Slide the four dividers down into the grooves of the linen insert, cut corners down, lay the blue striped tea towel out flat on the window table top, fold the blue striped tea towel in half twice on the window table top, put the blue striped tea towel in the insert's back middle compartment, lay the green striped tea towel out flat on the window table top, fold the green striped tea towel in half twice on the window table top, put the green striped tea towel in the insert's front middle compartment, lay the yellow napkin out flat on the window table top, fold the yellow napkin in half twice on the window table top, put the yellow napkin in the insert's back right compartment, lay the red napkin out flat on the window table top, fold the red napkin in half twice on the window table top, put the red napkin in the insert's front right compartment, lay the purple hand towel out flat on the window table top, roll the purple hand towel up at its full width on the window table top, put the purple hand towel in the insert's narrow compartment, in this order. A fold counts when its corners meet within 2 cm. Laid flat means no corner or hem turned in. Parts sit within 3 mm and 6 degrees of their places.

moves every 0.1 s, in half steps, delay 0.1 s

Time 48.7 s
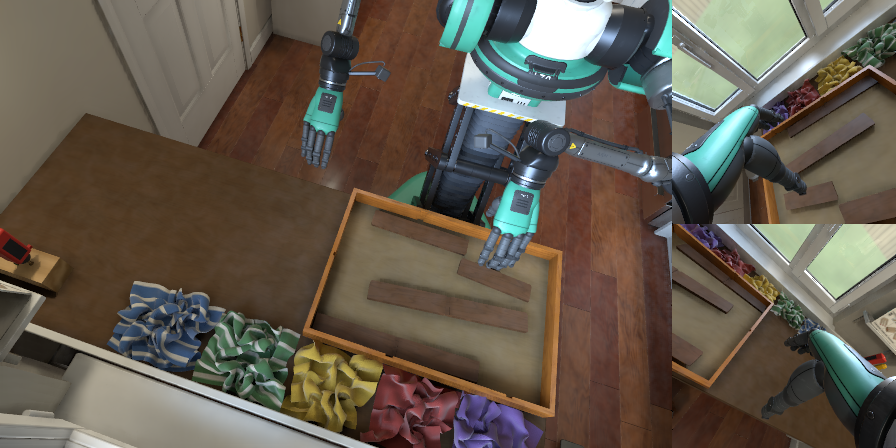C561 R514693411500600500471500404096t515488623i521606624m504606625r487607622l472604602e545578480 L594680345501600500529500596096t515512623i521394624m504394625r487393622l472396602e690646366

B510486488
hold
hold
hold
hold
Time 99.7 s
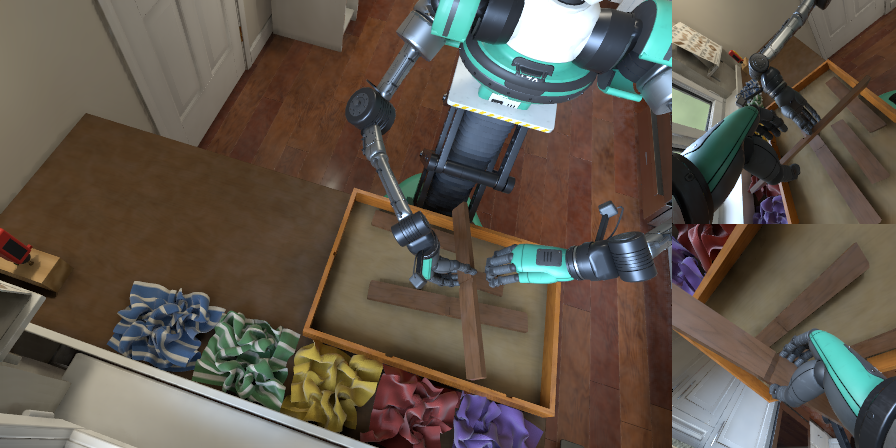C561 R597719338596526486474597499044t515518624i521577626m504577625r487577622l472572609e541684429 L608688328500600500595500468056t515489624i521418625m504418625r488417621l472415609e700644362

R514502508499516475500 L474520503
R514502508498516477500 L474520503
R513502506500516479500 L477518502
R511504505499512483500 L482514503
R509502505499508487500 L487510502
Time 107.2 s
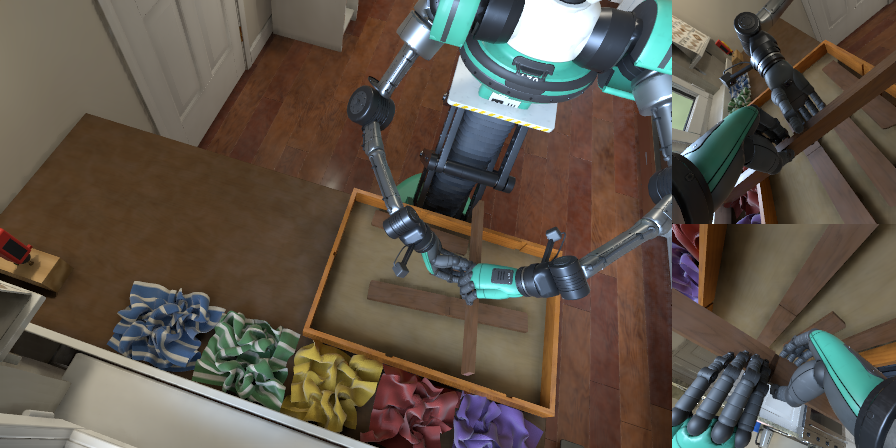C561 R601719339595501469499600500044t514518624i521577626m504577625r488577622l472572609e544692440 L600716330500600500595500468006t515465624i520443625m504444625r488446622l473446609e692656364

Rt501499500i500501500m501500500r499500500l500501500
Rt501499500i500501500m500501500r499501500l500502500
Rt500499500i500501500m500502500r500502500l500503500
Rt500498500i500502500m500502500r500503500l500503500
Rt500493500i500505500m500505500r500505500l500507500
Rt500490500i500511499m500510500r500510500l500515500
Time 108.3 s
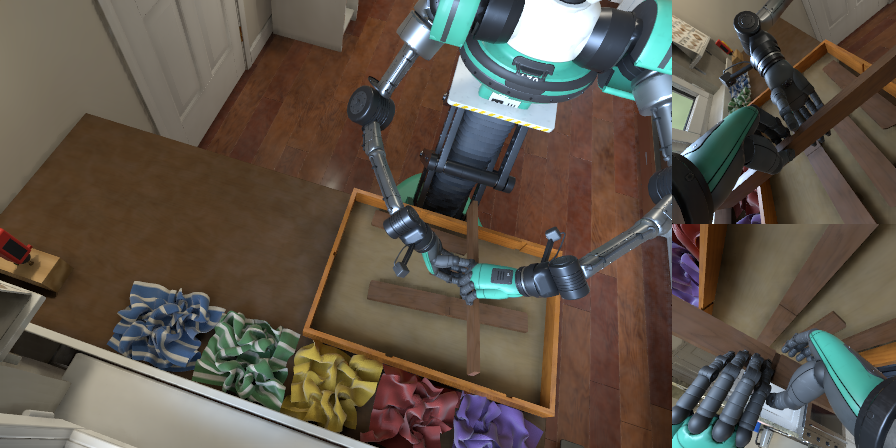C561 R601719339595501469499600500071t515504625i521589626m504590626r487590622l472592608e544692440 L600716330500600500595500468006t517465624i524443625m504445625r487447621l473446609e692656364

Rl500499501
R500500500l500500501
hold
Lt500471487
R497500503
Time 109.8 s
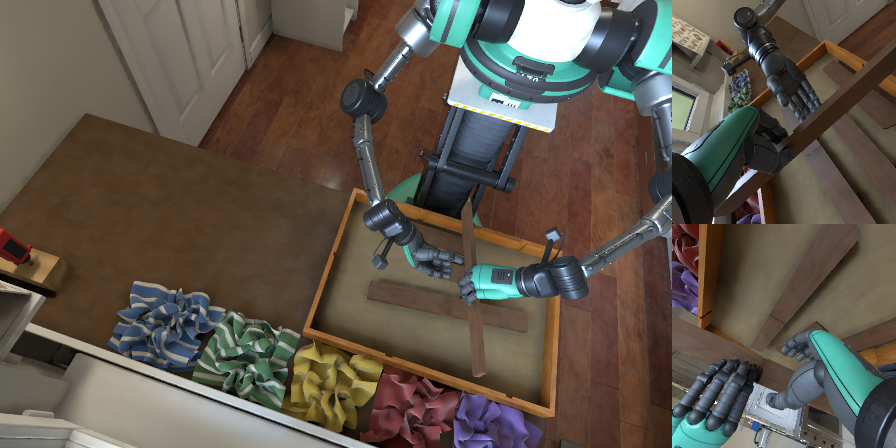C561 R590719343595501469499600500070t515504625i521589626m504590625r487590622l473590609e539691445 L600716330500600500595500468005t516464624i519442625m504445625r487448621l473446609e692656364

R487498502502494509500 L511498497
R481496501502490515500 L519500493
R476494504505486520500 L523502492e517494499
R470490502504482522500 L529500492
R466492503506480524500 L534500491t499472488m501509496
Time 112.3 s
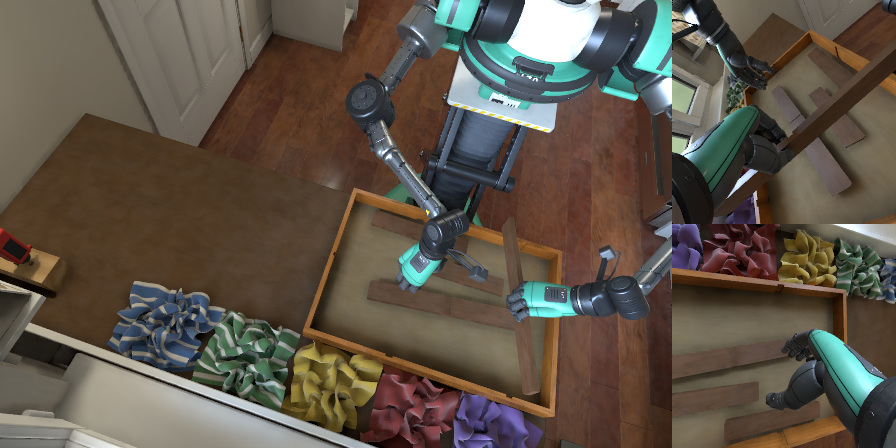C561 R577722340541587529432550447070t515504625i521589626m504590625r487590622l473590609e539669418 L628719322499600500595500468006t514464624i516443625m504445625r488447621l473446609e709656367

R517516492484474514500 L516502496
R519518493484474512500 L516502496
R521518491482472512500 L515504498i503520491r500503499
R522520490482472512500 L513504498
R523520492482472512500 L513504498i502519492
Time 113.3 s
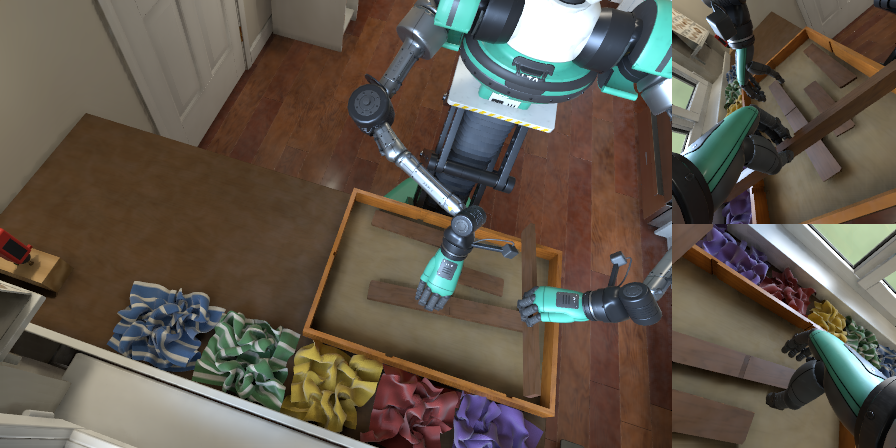C561 R587733334508599510463512408070t515504625i521589626m504590625r487590622l473590609e540673420 L635722320499600500595501468006t513466624i523444625m505445625r487446622l473447609e712657369

R527538491483474510500 L511506497
R529550492483476510500 L511504497
R524556494488484507500 L509504498
R518556497495492503500
R511546497
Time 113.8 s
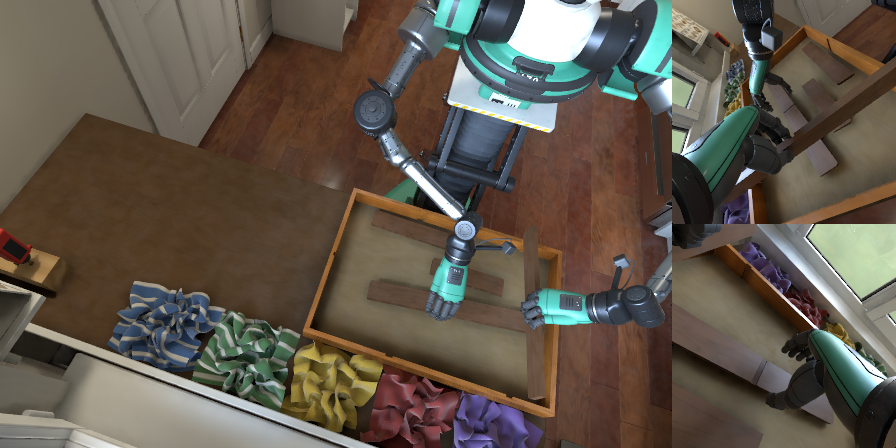C561 R592744332500600500479500402070t515504625i521589626m504590625r487590622l473590609e543676421 L637723319499600500595501468006t514466624i523444625m505445625r487447622l473447609e713657369

R509532498 L499500502
R502516501
hold
Lt503470487i497514494m500508496
R500500500
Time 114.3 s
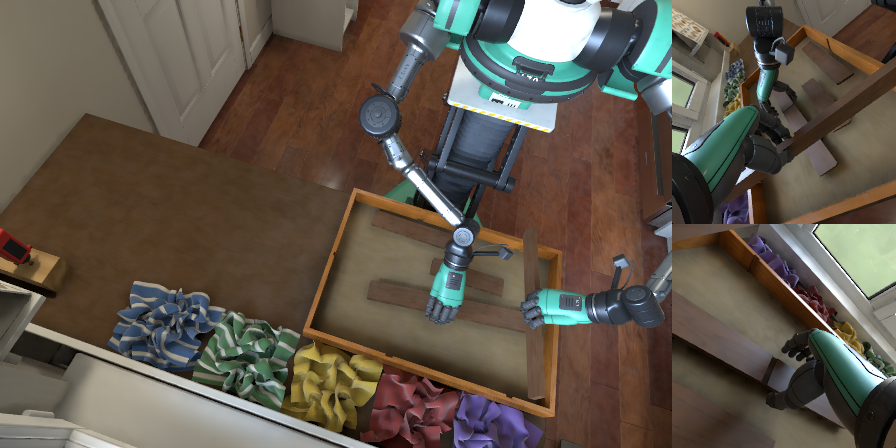C561 R594750331500600500479500402070t515504625i521589626m504590625r487590622l473590609e546679420 L637723319500600500595500468006t514466624i523444625m505445625r487447622l473447609e713657369

hold
Lt503471487i499516493
R499504502
R499508502
R498510499
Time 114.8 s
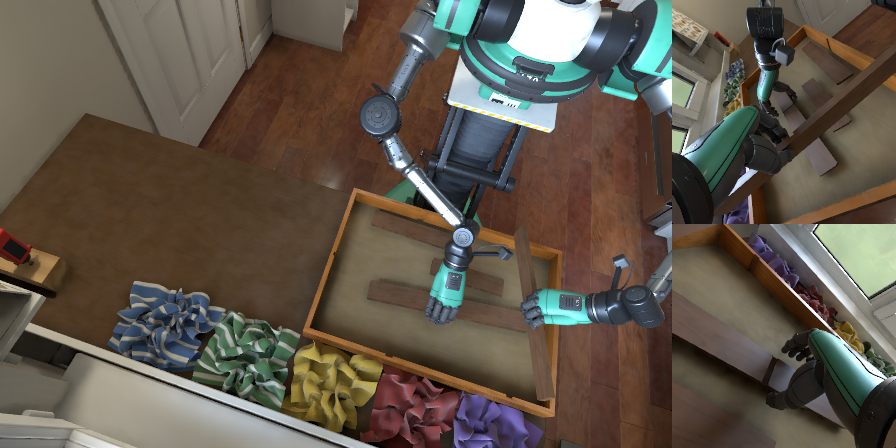C561 R594751331500600500479500402070t515504625i521589626m504590625r487590622l473590609e547679421 L637723319500600500595500468006t515465624i520443625m504445625r487448622l473447609e713657369

R498510499 Li500518492r501503498
R498512499
R499510502
R500506500 Lr501505498
hold
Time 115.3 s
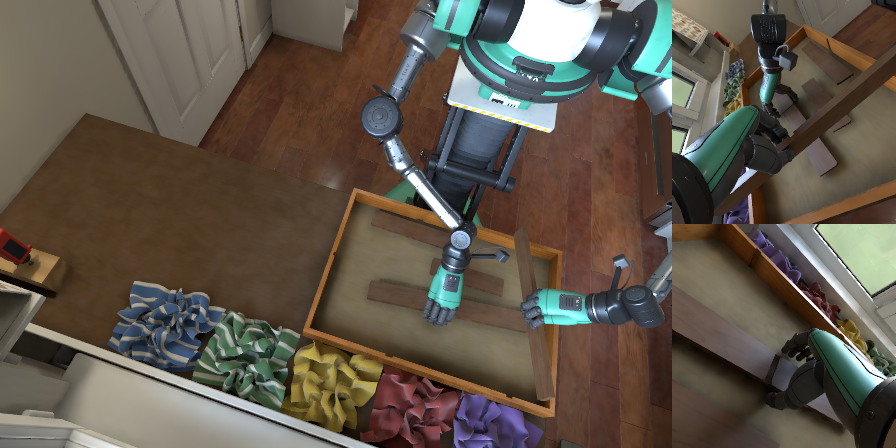C561 R593754331500600500479500402070t515504625i521589626m504590625r487590622l473590609e548680421 L637723319500600500595500468006t515465624i520443625m504445625r487448621l473447609e713657369

hold
hold
R499498502
Rt500502500i500499500m500497500r500498500l500499500
Rt500508500i500493500m500492500r500492500l500493500
Rt500511500i500490500m500488500r500488500l499490500
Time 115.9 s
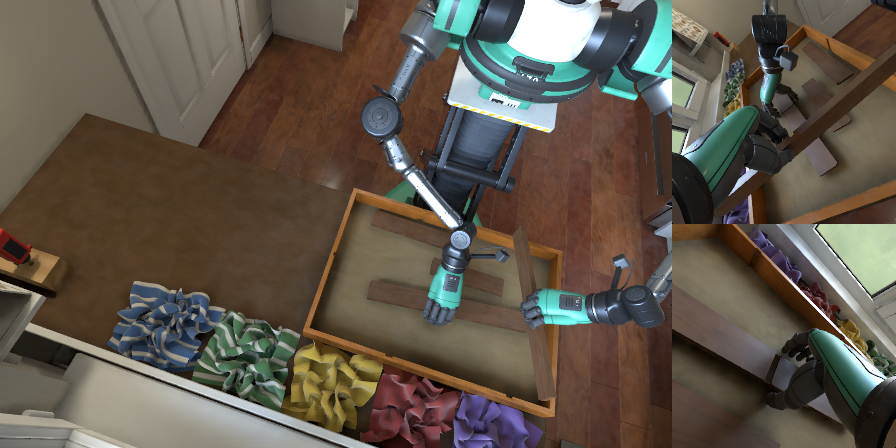C561 R593754331500600500479500402068t515505625i521588626m504588625r487589622l473587610e548680421 L637723319500600500595500468006t515465624i520443625m504445625r487449621l473447609e713657369

Rt500511500i500490500m500488500r500488500l499492499
Rt500510500i500489500m500488500r500488500l499492499
Rt500497500i500488500m500489500r500489500l500491500
Rt501505499i500498499m500499499r500499499l500497500
Rt501522496i500496498m500499498r500498499
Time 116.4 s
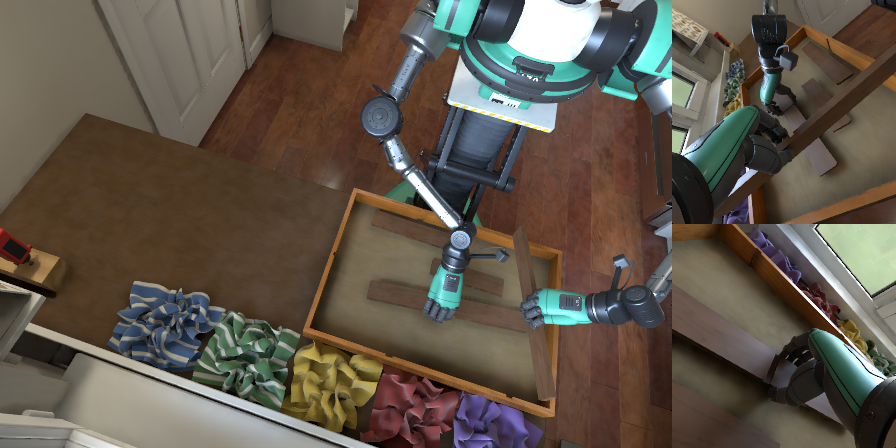C561 R593754331500600500479500402047t515510625i521573626m504572626r487572622l472572609e548680421 L637723319500600500595500468006t515465624i520443625m504445625r487449621l473447609e713657369

Rt502536492i500492498m500497498
Rt502534491i500487497m500493497
Rt502534491i500481496m501487497r501495499l500499500 Lm500507497
Rt502532491l500497500
hold
Rt501533491m500488497
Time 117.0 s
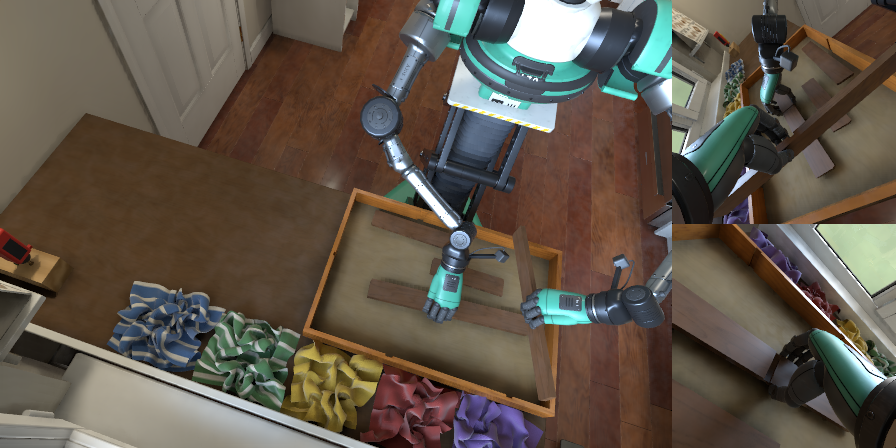C561 R593754331500600500479500402044t516516624i521575625m504575626r488575622l472571609e548680421 L637723319500600500595500468006t515465624i520443625m504445625r487449621l473447609e713657369

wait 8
R500488500
R498480501
R484474504e477486502
R473476509e468484510
R459478513e462486518
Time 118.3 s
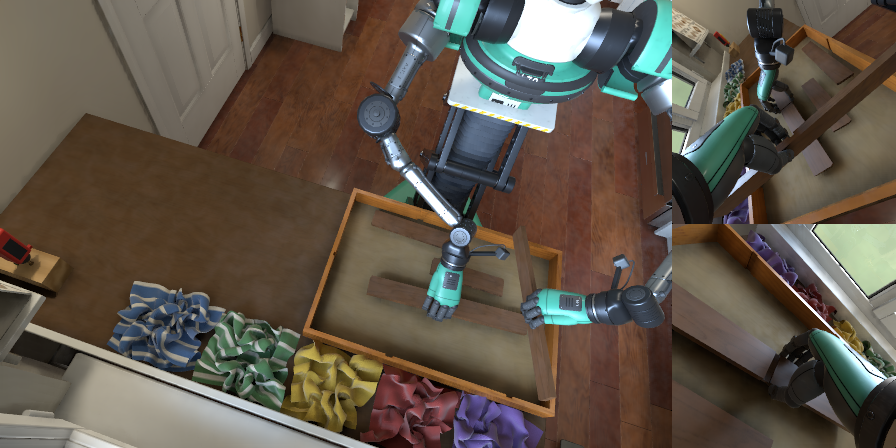C561 R591750332500600500479500402044t516516624i521575625m504575626r488575622l472571609e545679421 L637723319500600500595500468006t515465624i520443625m504445625r487449621l473447609e713657369

R452480515e460486524
R449480519t500534491i499482496e457486525
R453474518e459484526
R460464516e465480521
R470454512e468478518
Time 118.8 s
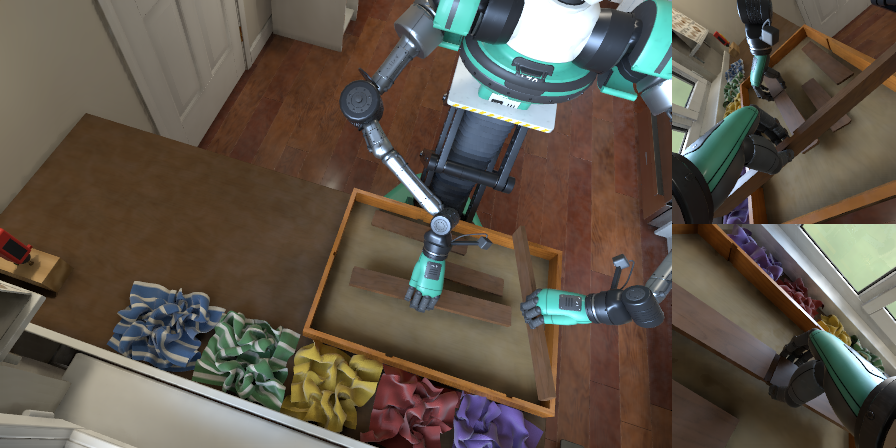C561 R579745336500600500479500402044t516516624i521575625m504575626r488575622l472571609e535676427 L637723319500600500595500468006t515465624i520443625m504445625r487449621l473447609e713658369

R474452511500502500500e473478515
R472456511500504500500e473480515
R464460511500508500500
R458468515500510500500
R454470516500512500500
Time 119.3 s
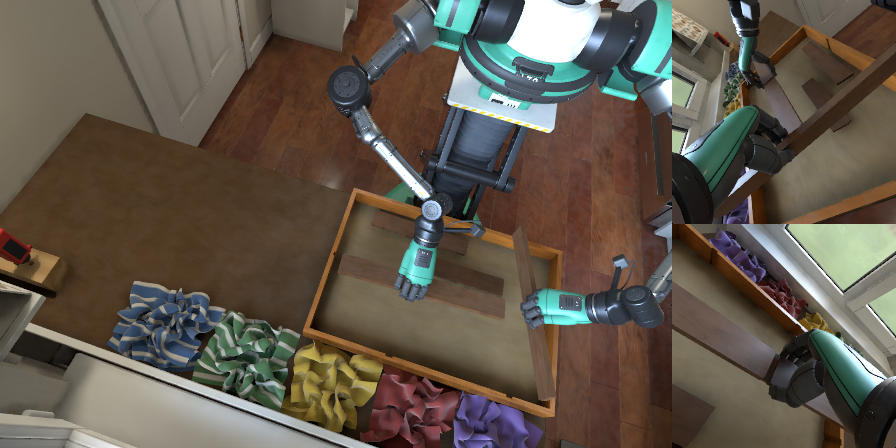C561 R570733339500600499474499403044t515516624i521575625m504575626r488575622l472571609e526670433 L637723319500600500595500468006t515465624i520443625m504445625r487449621l473447609e713658369

R453472520500512500500
R453474520500512500500t499533491
R455474520500512500500
R455474520500512500500
R455472520500514500500
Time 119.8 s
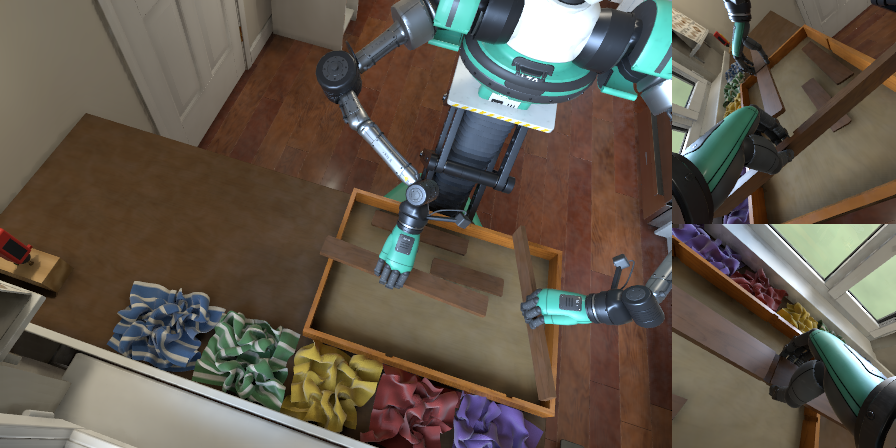C561 R559727344499600499465499406044t514516624i521575625m504575626r488575622l472571609e522667438 L637723319500600500595500468006t515465624i520443625m504445625r487449621l473447609e713658369

R454472522502514501500e478476525
R457472521500512500500
R460474516500510500500
R467482514501508498500
R474486509500506500500
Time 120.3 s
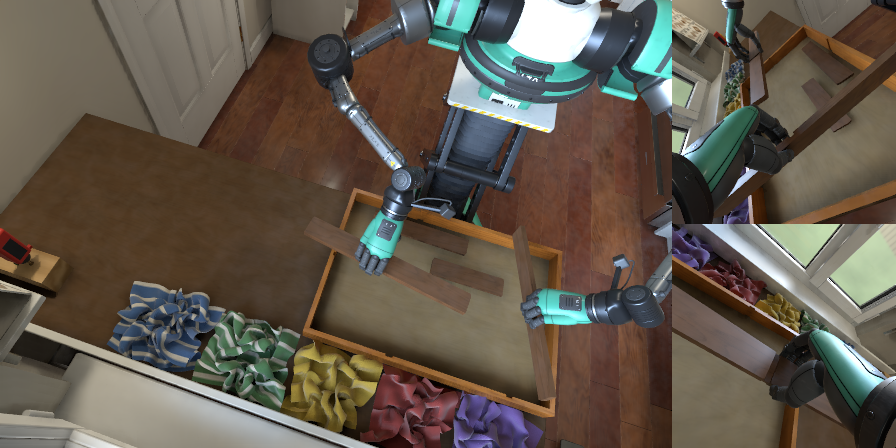C561 R548721348499600499455499411044t514516624i521575625m504575626r488575622l472571609e516662445 L637723319500600500595500468006t515465624i520443625m504445625r487449621l473447609e713657369

R481490507500504500500
hold
hold
R500498500
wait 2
L500502500500502500500m500506498
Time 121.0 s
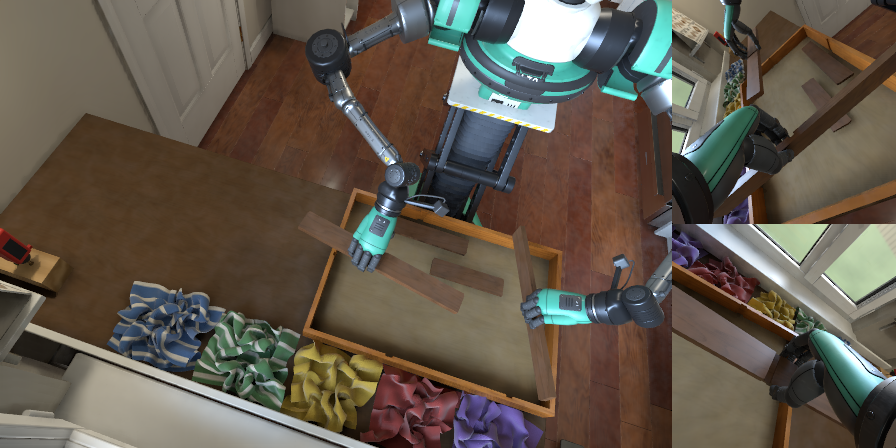C561 R544720349500600499453499412044t514516624i521575625m504575626r488575622l472571609e515661447 L637723319500600500595500468006t515465624i520443625m504445625r487449621l473447609e713658369

L499506502500506500500
L499510502502508501500
Rt501534490 L499512502502510499500
L499514502502512499500
L499516504502512499500
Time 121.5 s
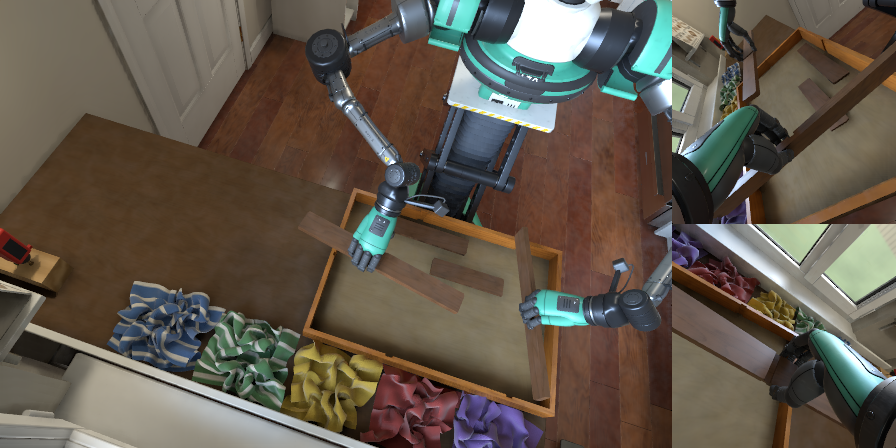C561 R545720349500600499453499412044t514516624i521575625m504575626r488575622l472571609e515661447 L637726319500600501593500462006t515465624i520443625m503445625r487449621l473447609e709659368

L501516502502512501500
L499514502502512501500
L499514502502510499500
L497514503502510499500
L499512502502508499500
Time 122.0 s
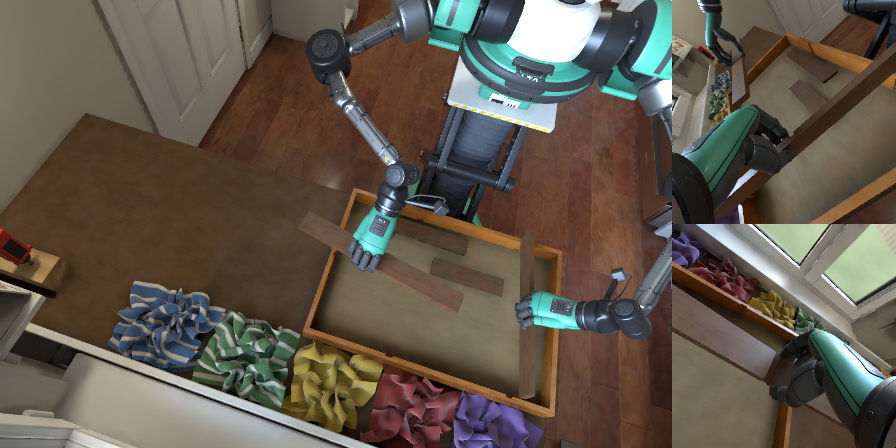C561 R545720349500600499453499412044t514516624i521575625m504575626r488575622l472571609e515661447 L637730320500600503589501454006t515465624i520443625m503445625r487449621l473447609e705661367

L499508502502506501500t501472488
L502502501500504500500
L500500500500502500500
L500498500
hold
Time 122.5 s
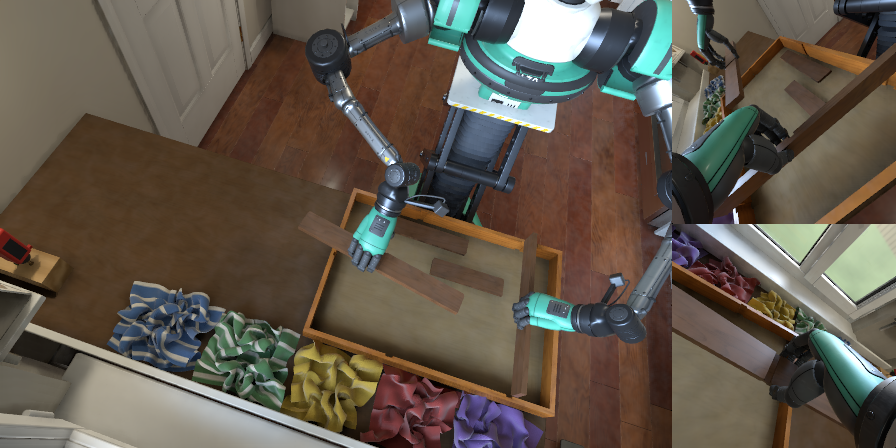C561 R545720349500600499453499412044t514516624i521575625m504575626r488575622l472571609e515661447 L637732320501600504586501449006t515465624i520443625m503445625r487449621l473447609e702662367

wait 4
L502496501
hold
hold
hold
L499500502
Rt502533490m501488496 L499502502
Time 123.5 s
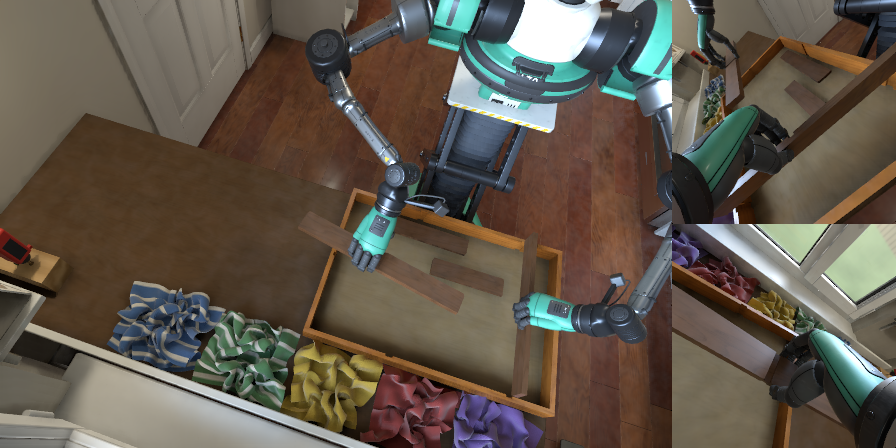C561 R544720349500600499453499412044t514516624i521575625m504575626r488575622l472571609e515661447 L637732320501600504586501450006t515465624i520443625m503445625r487449621l473447609e702662367

L499506502
L502506501
L502506501502500501500
L500504500
L499506502
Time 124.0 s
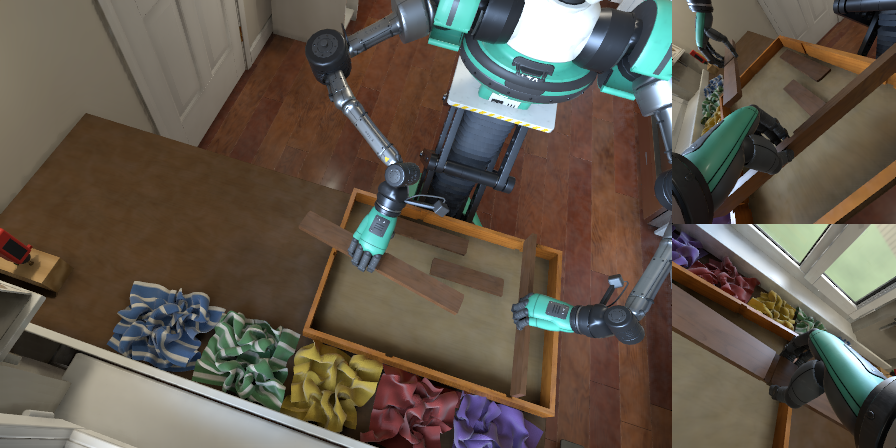C561 R544720349500600499453499412044t515516624i521575625m504575625r488575622l472571609e515661447 L637734320500600505586502450006t515465624i520443625m503445625r487449621l473447609e702663367

L502506501
L502506501
L500504500
L498504501
L498504501502500501500
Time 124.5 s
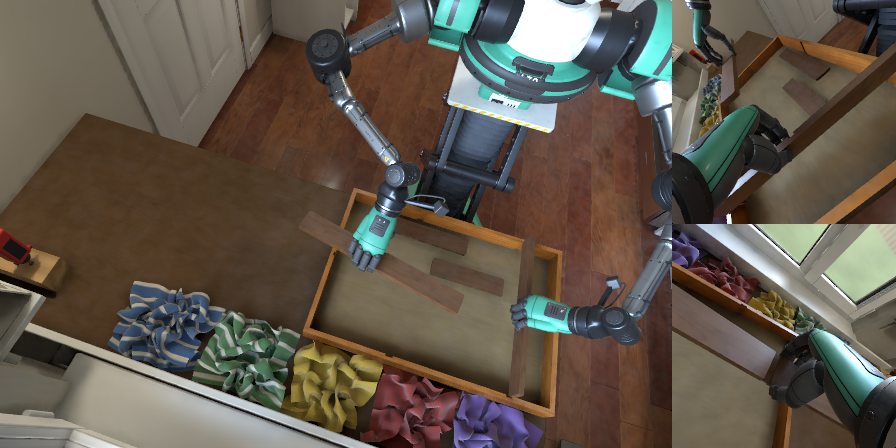C561 R545720349500600499453499412044t515516624i521575625m504575625r488575622l472571609e515661447 L637735320500600505586502450006t515465624i520443625m503445625r487449621l473447609e701663367

L499506502
L502506501
L502506501501500498500
L500504500
L500504500502500499500
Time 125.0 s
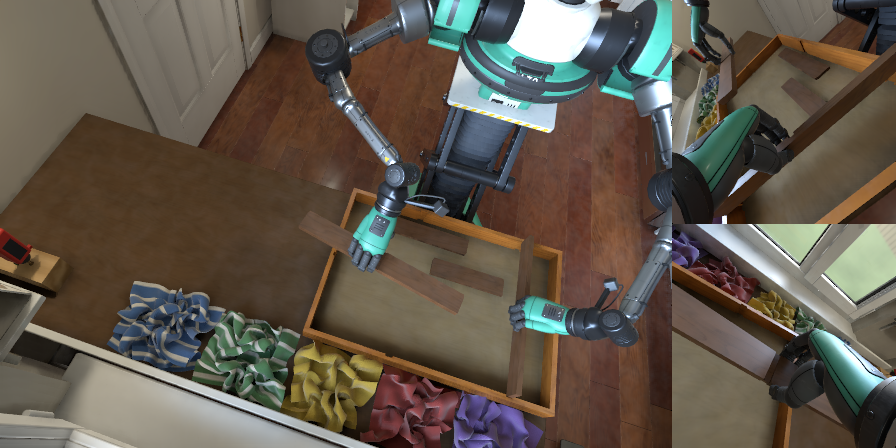C561 R545720349500600499453499412044t515516624i521575625m504575625r488575622l472571609e515661447 L637737320501600506586502449006t515465624i520443625m503445625r487449621l473447609e699664367

L500506500
hold
hold
L502498501
hold
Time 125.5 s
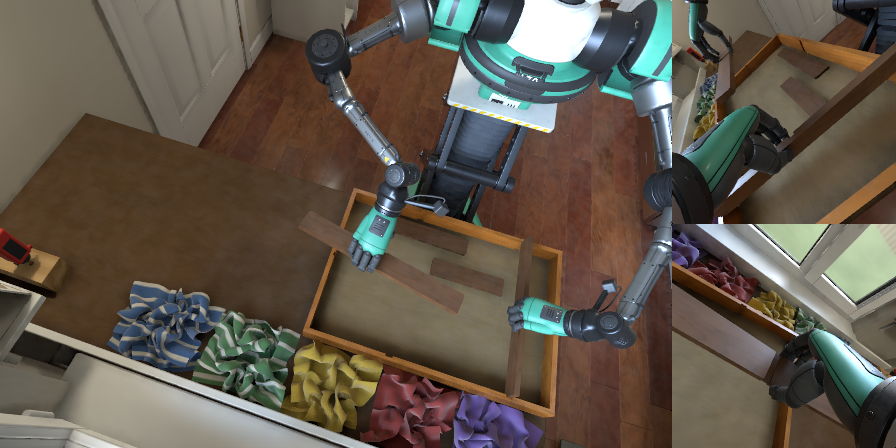C561 R544720349500600499453499412044t515516624i521575625m504575625r488575622l472571609e515661447 L637739320501600507586503450006t515465624i520443625m503445625r487449621l473447609e698665367

hold
L500500500
L500504500m501507496r500504498
L500508500
L500508500
L500508500r501503499
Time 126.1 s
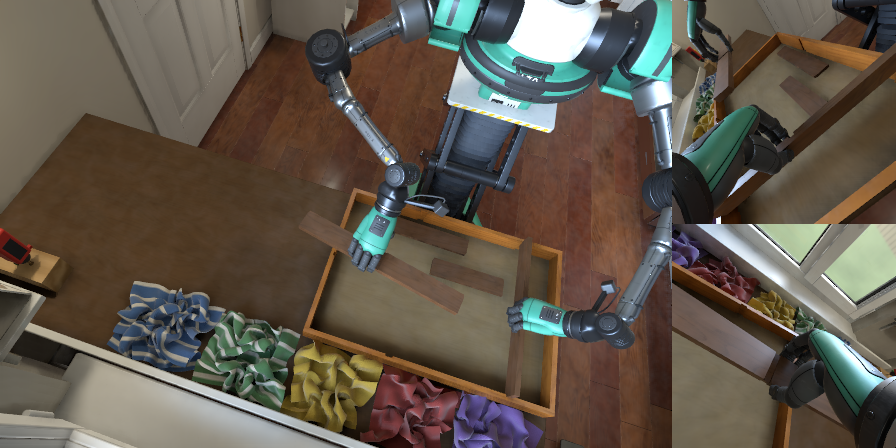C561 R544720349500600499453499412044t515516624i521575625m504575625r488575622l472571609e515661447 L637740320501600507586503450006t515465624i520443625m504445625r487449621l473447609e697665367

L499508502
L499508502
L500508500
L500508500
L502508501
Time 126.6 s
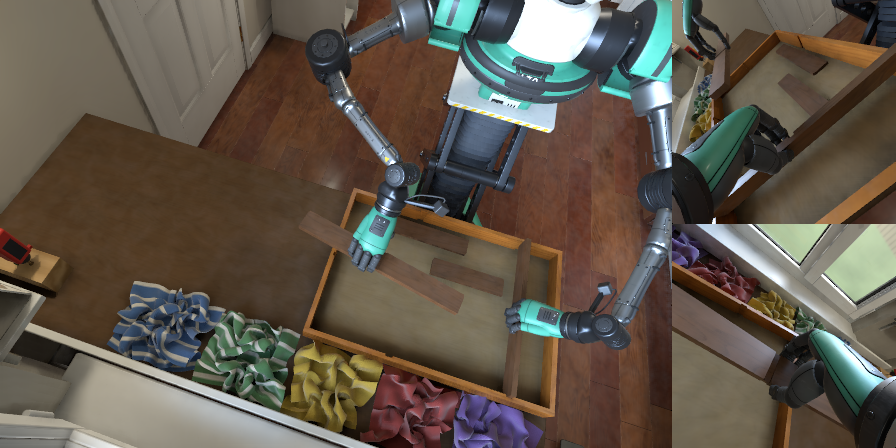C561 R544720349500600499453499412044t515516624i521575625m504575625r488575622l472571609e515661447 L637743320501600507586503450006t515465624i520443625m504445625r487448622l473447609e695667368

L501508502
L499508502
L500508500
L500510500
L501508502e494498498
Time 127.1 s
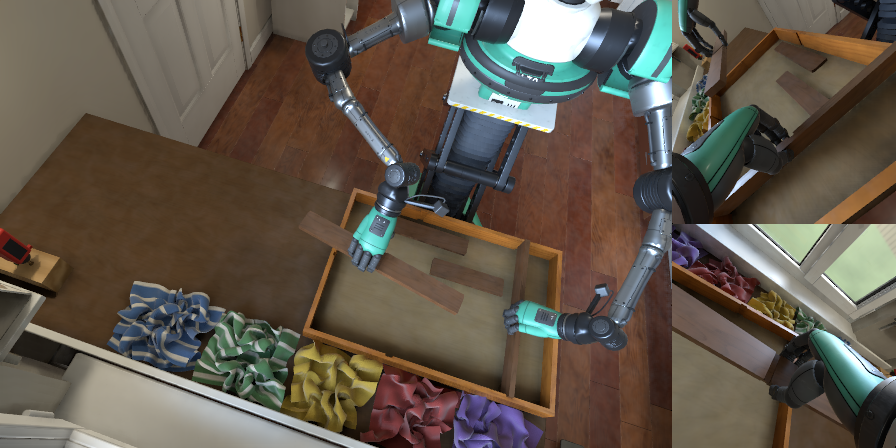C561 R544720349500600499453499412044t515516624i521575625m504575625r488575622l472571609e515661447 L637745320501600507586503450006t515465624i520443625m504445625r487448622l473447609e694668368

L501508502e496496499
L502508501e494500498
L499510502
L499508502
L500510500
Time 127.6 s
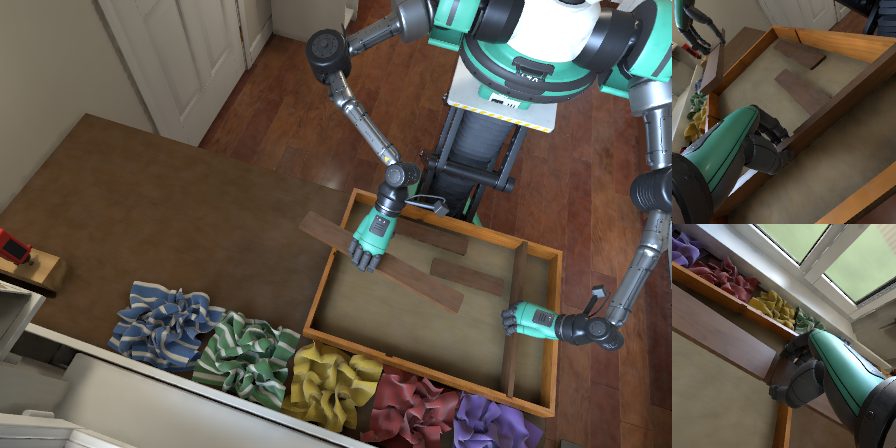C561 R545720350500600499453499412044t515516624i521575625m504575625r488575622l472571609e515661447 L637747320501600507586503450006t515465624i520443625m504445625r487449621l473447609e692668368

L502512501
L500500500
Lt500472488m501506497
L500500500
hold
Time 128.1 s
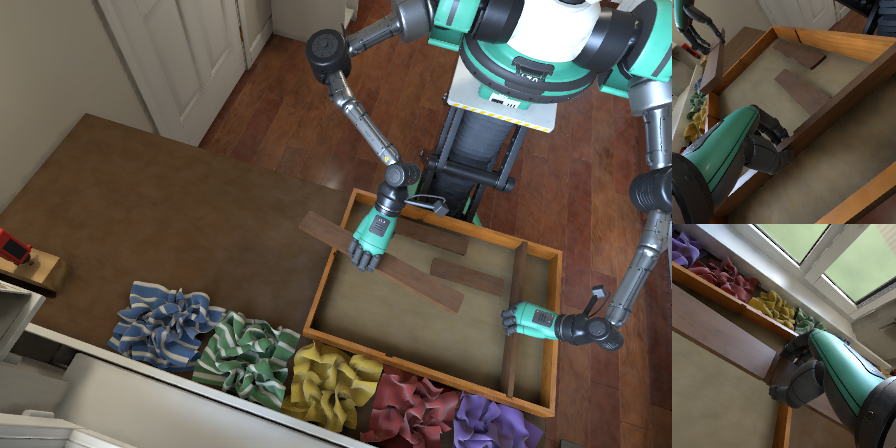C561 R545720349500600499453499412044t515516624i521575625m504575625r488575622l472571609e515661447 L637747320501600507586503450006t515465624i520443625m504445625r487449622l473447609e692668368

hold
hold
L499502502
L501506502
L501510502
Rt500533491i500483496r500495499
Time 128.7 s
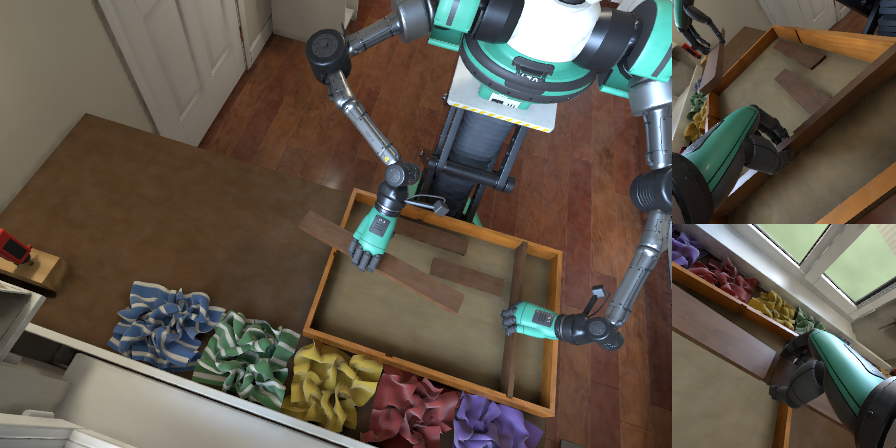C561 R545720350500600499453499412044t515516624i521575625m504575625r488575622l472571609e515661447 L637747320501600507586503450006t515465624i520443625m504445625r487449622l473447609e692668368

L501512502
hold
hold
L501514502
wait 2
L500502500
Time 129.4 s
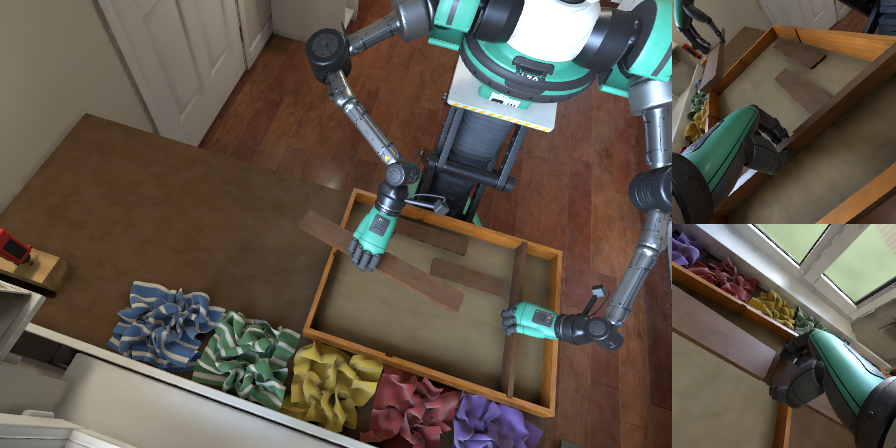C561 R545720350500600499453499412044t515516624i521575625m504575625r487575622l472571609e515661447 L637748320501600507586503450006t515465624i520443625m504445624r487449621l473447609e692668368

L502506501
L501508502
hold
L499506502
L499502502
L499500502
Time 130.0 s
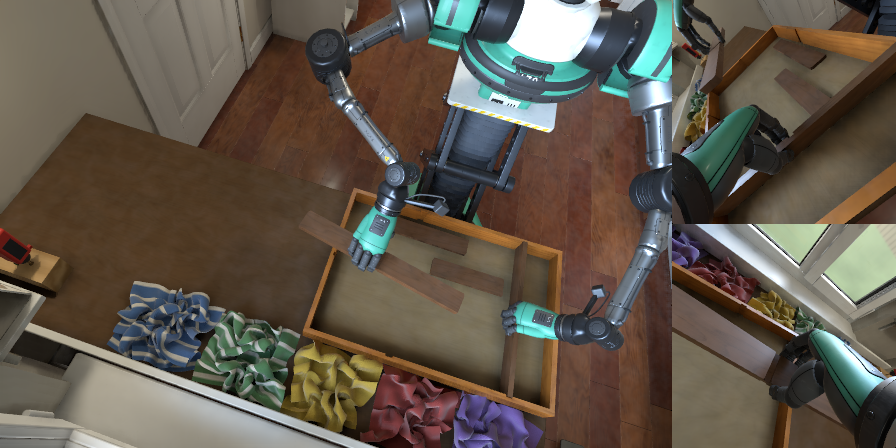C561 R545720350500600499453499412044t515516624i521575625m504575625r487575622l472571609e515661447 L637748320501600507586503450006t515465624i520443625m504445624r487449622l473447609e692668368

Lm500506498r501504498
hold
hold
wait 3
L501498502
L502496501
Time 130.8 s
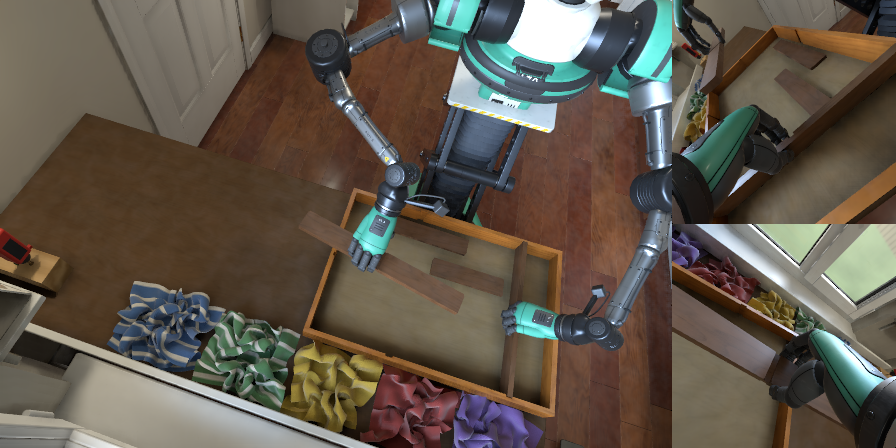C561 R544720349500600499453499412044t515516624i521575625m504575625r487575622l472571609e515661447 L637747320501600507586503450006t514465624i520443625m504445625r487449621l473447609e692668368

L500496500
L500494500
hold
hold
hold
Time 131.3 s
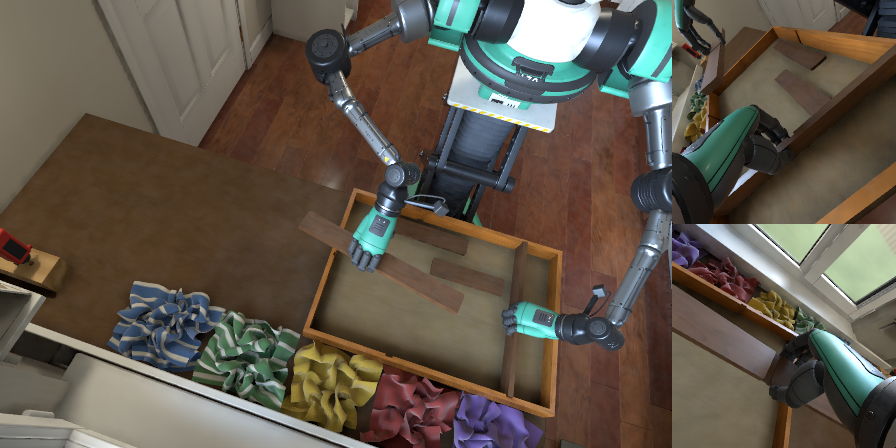C561 R544720349500600499453499412044t515516624i521575625m504575625r487575622l472571609e515661447 L637747320501600507586503450006t514465624i520443625m504445625r487449621l473447609e693668368

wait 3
L500502500
L500504500
L499504502
L500504500
L502506501
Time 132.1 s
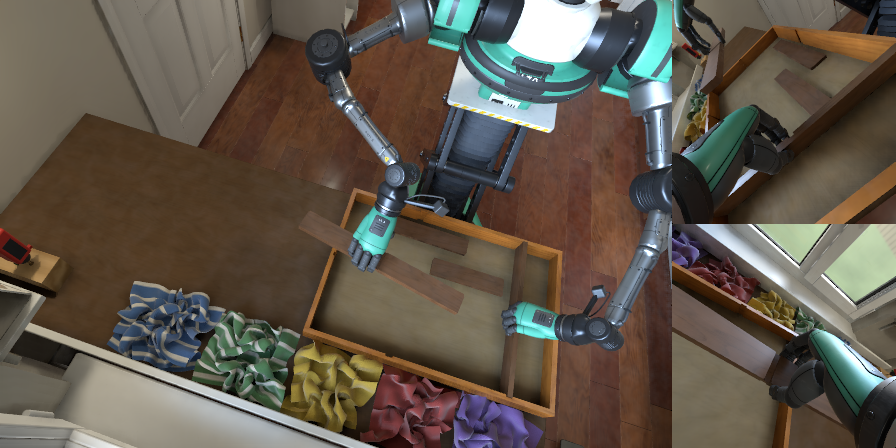C561 R544720349500600499453499412044t515516624i521575625m504575625r487575622l472571609e515661447 L637747320501600507586503450006t514465624i520443625m504445625r487449621l473447609e692668368

L501506502
L502508501
L502510501
L500500500t501472488r501505497
hold
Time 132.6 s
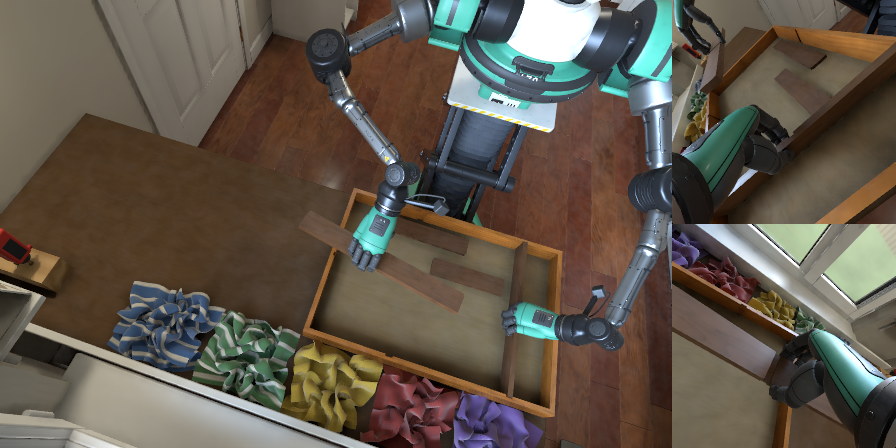C561 R545720350500600499453499412044t515516624i521575625m504575625r487575622l472571609e515661447 L637748320501600507586503450006t514465624i520443625m504445625r487449621l473447609e691668368

hold
hold
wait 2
Lt501474490i500517493r500504498
L501500502t500487496i500508497m500503499r500502499
Lt499500500i499500500m500499500r501500500
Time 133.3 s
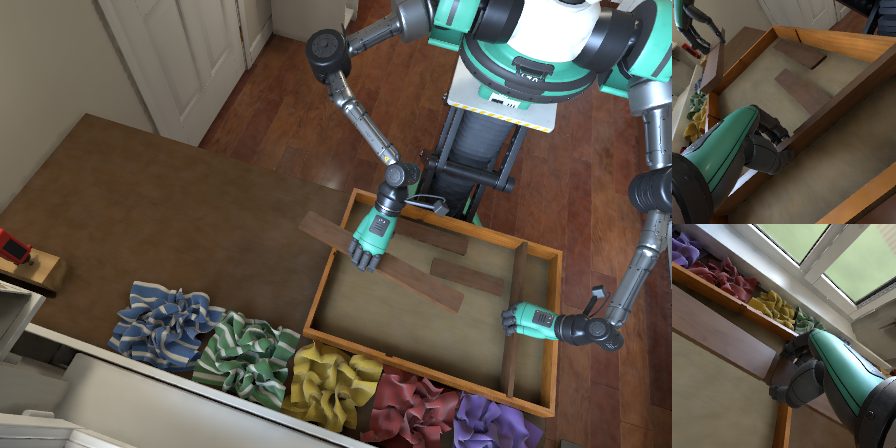C561 R544720350500600499453499412044t515516624i521575625m504575625r487575622l472571609e515661447 L637747320501600507586503450006t515466624i521443625m504445625r487449621l473447609e692668368

Lt500501500i499499500r500499500l500499500
Lt500501500i500498500m500498500r500498500l500498500
Lt500501500i500498500m500498500r500497500l500497500
Lt500503500i500497500m500497500r500496500l500496500
Lt500507500i500491500m500490500r500486500l500491500
Lt500512500i501486500m500488500r500482500l498483500
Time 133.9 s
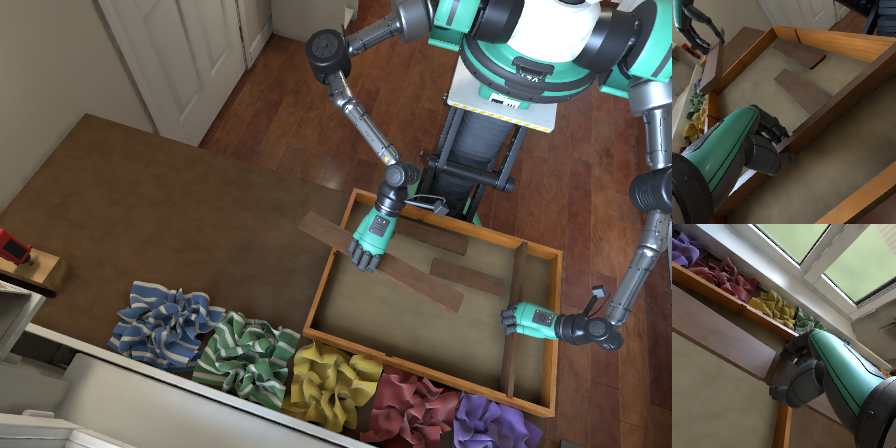C561 R544720349500600499453499412044t515516624i521575625m504575625r487575622l472571609e515661447 L637748320501600507586503450013t514469625i520439625m504442625r487445621l473444609e692668368

Lt501515500i501483500m500483500r500480500l499480500
Li501489500m500486500r500487500l500487500
Ll501491500
Lm500497500l501495500
hold
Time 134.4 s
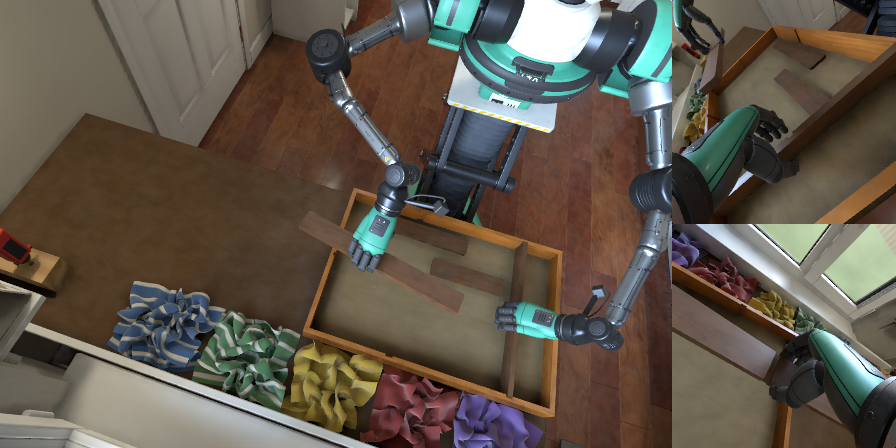C561 R544720349500600499453499412044t515516624i521575625m504575625r487575622l472571609e515661447 L637748320501600507586503450049t515485625i521421625m504421625r487421621l472422609e692668368

hold
hold
L499486502
L499470502
L500450500
L500434500500496500500
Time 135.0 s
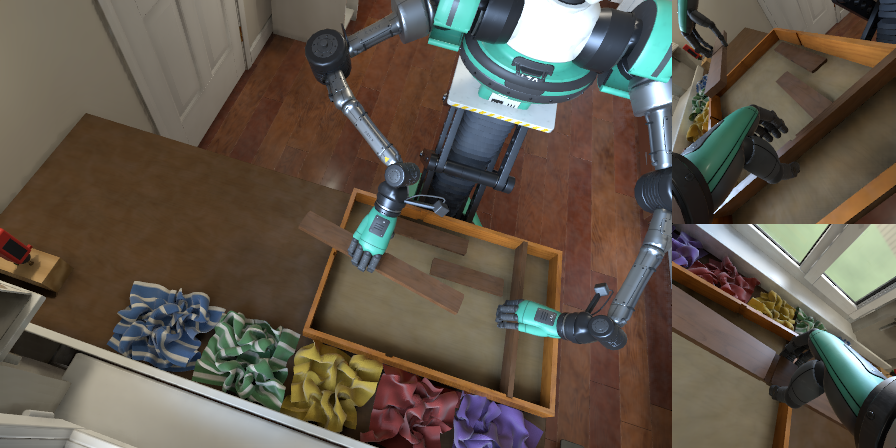C561 R544720349500600499453499412044t515516624i521575625m504575625r487575622l472571609e515661447 L637744321501600507586503450050t515486625i521421625m504421625r487421621l473418609e694667368

L496420499500488500500
L493416502498480501500
L491420504496474501500e559464504
L493428504496470501500e557464506
L492432506498468501500
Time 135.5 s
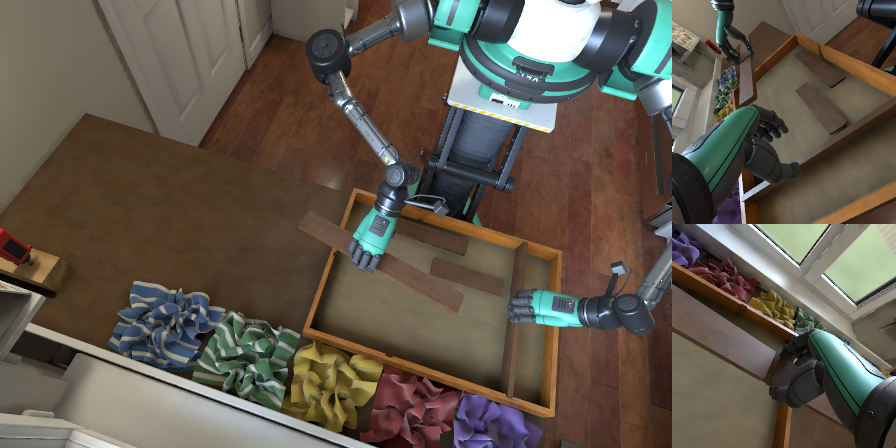C561 R544720349500600499453499412044t515516624i521575625m504575625r487575622l472571609e515661447 L635724321500600505593501463050t515486625i521421625m504421625r487421621l473418609e708660368

L492434506498468501500
L493432504496468499500
L493436504496468499500
L493444504498472501500
L495454505498478501500
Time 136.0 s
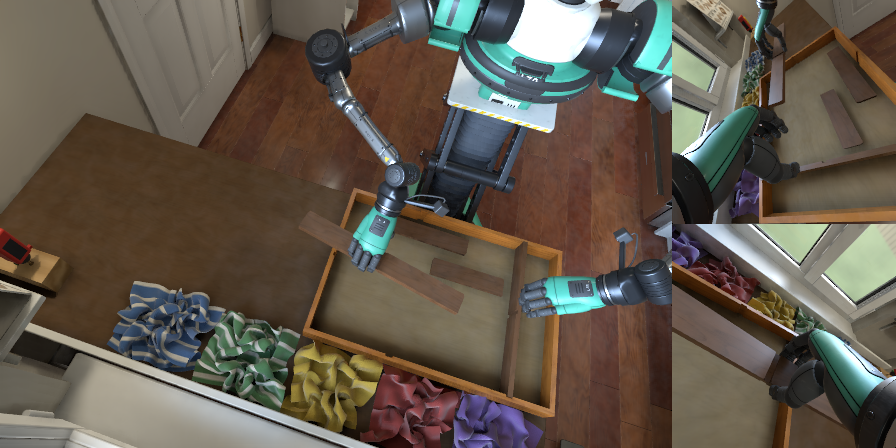C561 R544720349500600499453499412044t515516624i521575625m504575625r487575622l472571609e515661447 L633706322499600501600501493050t515486625i521421625m504421625r487421621l473418609e720651371

L497466503498484499500
L498478501498488499500
L498488499
hold
hold
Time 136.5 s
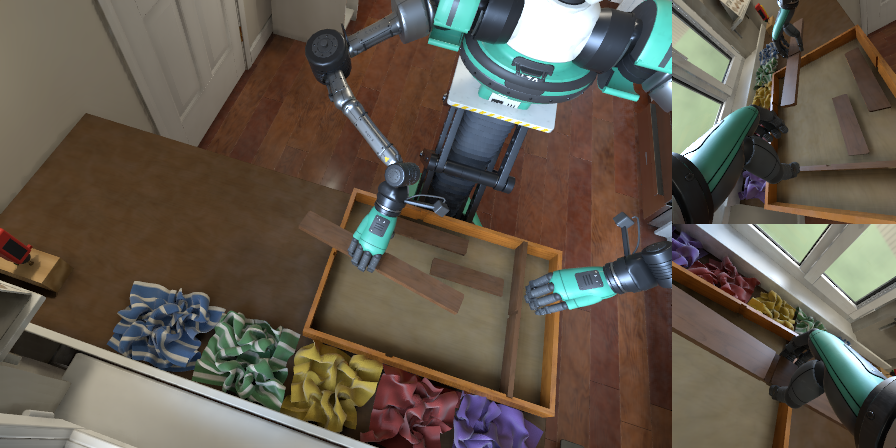C561 R544720349500600499453499412044t515516624i521575625m504575625r487575622l472571609e515661447 L632701322500600500600500503050t515486625i521421625m504421625r487421621l473418609e722649371

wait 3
L501502502
hold
hold
L500498500
hold
Rt501533491m500488496
Lt500502500i500496501m500498500
Lt500510501i501490502m501492501r500513496l501507500
